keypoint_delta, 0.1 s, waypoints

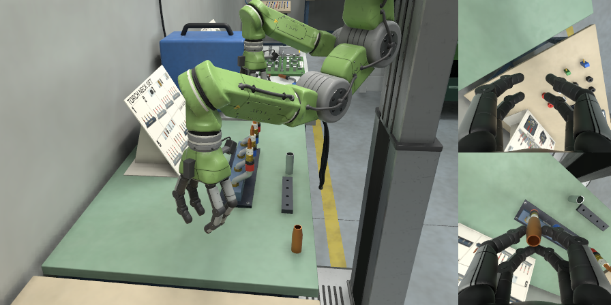R 65 421 1240, -3 100 -2, 46 -1 -89, 20, tips 19 -19 146, 18 18 146, -18 6 145, -18 -5 145. L -59 451 617, -5 100 -6, 79 0 -61, 34, tips 18 25 147, 18 -25 146, -18 -25 146, -18 25 146. Base. Camera 652, -1 45 89, 100 3 0

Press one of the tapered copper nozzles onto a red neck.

R500508499508500490495500516t499510496i496486495m500487494r500512495 L500500500500500499501500499t500500500i500500500m500501500r500499500 B501500500
